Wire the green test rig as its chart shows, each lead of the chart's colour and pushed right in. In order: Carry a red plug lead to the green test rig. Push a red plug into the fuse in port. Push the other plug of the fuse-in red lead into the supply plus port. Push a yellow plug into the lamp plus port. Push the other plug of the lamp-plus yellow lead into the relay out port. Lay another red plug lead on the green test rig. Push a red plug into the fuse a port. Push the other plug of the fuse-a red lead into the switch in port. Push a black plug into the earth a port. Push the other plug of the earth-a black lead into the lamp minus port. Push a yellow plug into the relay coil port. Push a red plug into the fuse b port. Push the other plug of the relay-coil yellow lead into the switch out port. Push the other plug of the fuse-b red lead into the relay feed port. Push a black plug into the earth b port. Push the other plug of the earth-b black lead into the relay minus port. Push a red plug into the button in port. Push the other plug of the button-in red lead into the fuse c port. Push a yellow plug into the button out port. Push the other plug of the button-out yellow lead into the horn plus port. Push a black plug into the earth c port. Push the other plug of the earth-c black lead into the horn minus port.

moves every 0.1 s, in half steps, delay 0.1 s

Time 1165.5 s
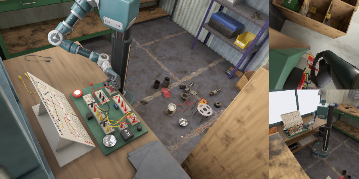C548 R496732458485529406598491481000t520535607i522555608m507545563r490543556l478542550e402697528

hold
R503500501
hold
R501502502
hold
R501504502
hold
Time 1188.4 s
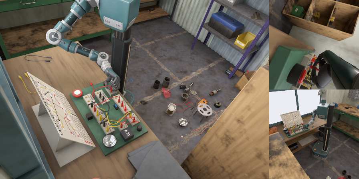C548 R495735459485539409599500483000t517536606i519556608m506545563r490543556l478542551e401693525

R503506501
hold
hold
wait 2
R500508500
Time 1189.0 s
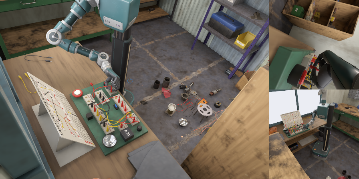C548 R495736459485539409599500483000t517536606i519556608m506545563r490543556l478542551e401693525

hold
hold
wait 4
R503510501
hold
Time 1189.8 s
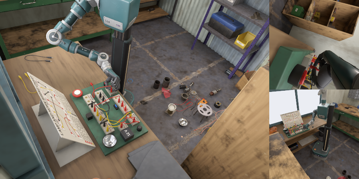C548 R495736459485539409599500483000t517536606i519556608m506545563r490543556l478542551e401694525

hold
hold
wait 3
R500510500
R502512499
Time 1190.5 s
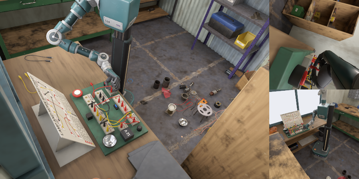C548 R495736459485539409599500483000t517536606i519556608m506545563r490543556l478542551e402694525

hold
R503512501
hold
hold
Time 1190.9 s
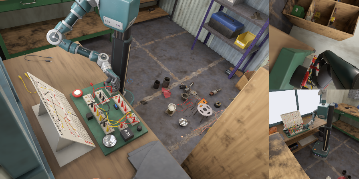C548 R495737459485539409599500483000t517536606i519556608m506545563r490543556l478542551e402694525

hold
R500508500
R500510500
hold
hold
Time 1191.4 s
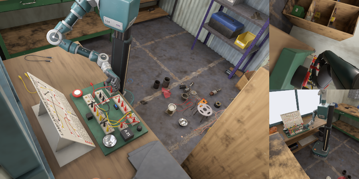C548 R495737459485539409599500483000t517536606i519556608m506545563r490543556l478542551e402694525

hold
hold
hold
R500512500
R500514500
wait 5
R500510500
R500508500
R500504500
R500502500
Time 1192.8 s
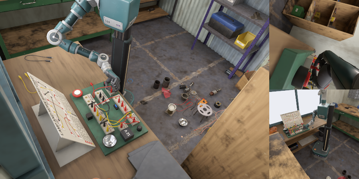C548 R495737459485539409599500484000t516535606i519556608m506545563r490543556l478542551e402694525

R500500500t505512494
R501498502
R501496502
R501494502
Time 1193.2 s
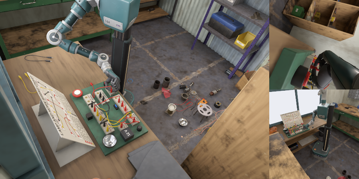C548 R495737459485539409599500483000t518535606i519556608m506545563r490543556l478542551e402694525

hold
hold
hold
hold
hold
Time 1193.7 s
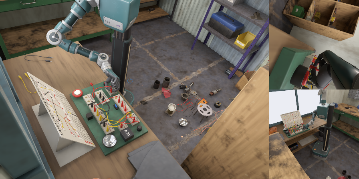C548 R495737459484539409599500483000t519535606i519556608m506545563r490543556l478542551e401694525

R503494501
R503492501
hold
hold
hold
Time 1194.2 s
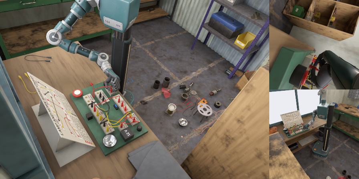C548 R495736459484539409599500483000t520535606i519556608m506545563r490543556l478542551e401694525

hold
hold
hold
hold
R501494504
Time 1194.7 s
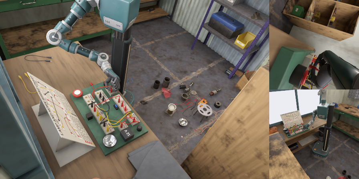C548 R495736459484539409599500483000t521535606i519556608m506545563r490543556l478542551e401694525

Rt499512494
hold
hold
R503494501
hold
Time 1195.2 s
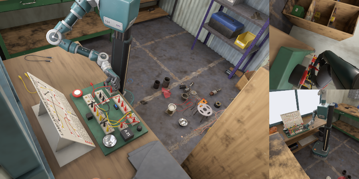C548 R495736459484539409599500483000t521535606i519556608m506545563r490543556l478542551e401694525

hold
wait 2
R501496502500500500500
hold
hold
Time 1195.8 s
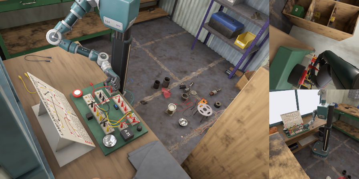C548 R495736459484539409599500483000t521535607i519556608m506545563r490543556l478542551e401694525

R503500501e500494494
R503502501
R503504501
R503506501
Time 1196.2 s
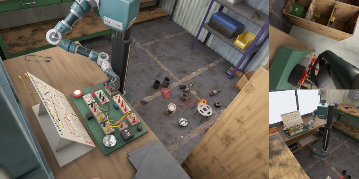C548 R495736459484538409599500483000t521535607i519556608m506545563r490543556l478542551e401693525

R503508501
R501510502
R501512502
R501512502
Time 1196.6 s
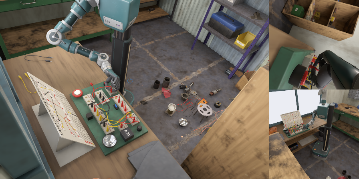C548 R495736459485538409599500483000t519536606i519556608m506545563r490543556l478542551e402694525

hold
hold
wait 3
R501512502t500513493i503485489
hold
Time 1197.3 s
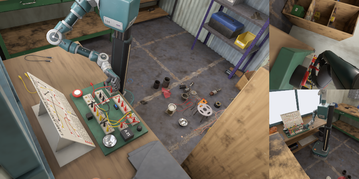C548 R495736459485538409599500483000t518536606i519556608m506545563r490543556l478542551e402694525

R501512502
Ri503485489
hold
hold
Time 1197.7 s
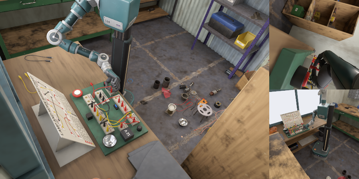C548 R495737459485538409599500483000t517535606i519556608m506545563r490543556l478542551e402694525

hold
R501512502
hold
R501514502
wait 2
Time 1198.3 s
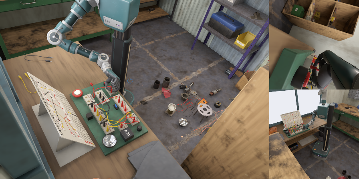C548 R495737459485538409599500483000t516535606i519556608m506545563r490543556l478542551e402694525

hold
Rt504513494
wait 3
R499514504
hold
hold
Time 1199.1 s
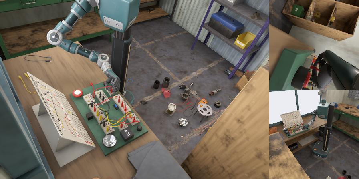C548 R495737459485538409599500483000t516535606i519556608m506545563r490543556l478542551e402695525

hold
hold
hold
R501516502
R499518504
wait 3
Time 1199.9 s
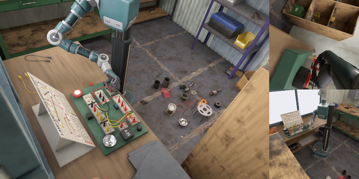C548 R495738459485538409599500483000t515535606i519556608m506545563r490543556l478542551e402695526

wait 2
R499514503
R499510503t506513494
R499508503
R499504503
R499502503
R499502503
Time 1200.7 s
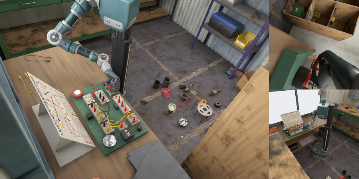C548 R495737459485539409599500483000t517535606i519556608m506545563r490543556l478542551e402695525

R499502503
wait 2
Rt502507497i502492495
R501500502t499500500i500499500
Rt500499500i500501500
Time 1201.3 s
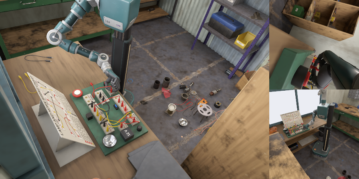C548 R495737459485539409599500483000t518535606i519556608m506545563r490543556l478542551e402694526

Rt500498500i499501500
Rt500497501i499502500
Rt500496501i499502499
Rt500497500i499506499m500499504r500500503l501498502
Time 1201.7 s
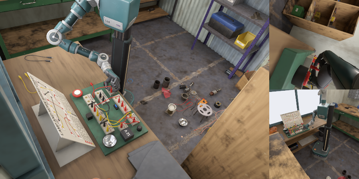C548 R495737459484539409599500483005t517532607i518559608m506545563r490543556l478542551e402694526

Ri499506499m500500506r500499504l501498503
Ri499504500m500500506r500498507l500498506
Ri500501501m500500506
Rm500499505r500500503l500499503
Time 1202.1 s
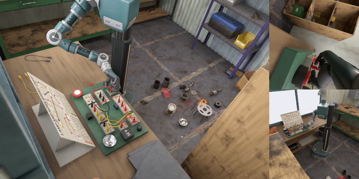C548 R495737459484539409599500483009t517530606i518565608m506544570r490541563l478539557e402694526

Ri500499500m500500502r500500502l500500502
R503502501m500500502r500500502
R503504501l501500502
Rr500500502
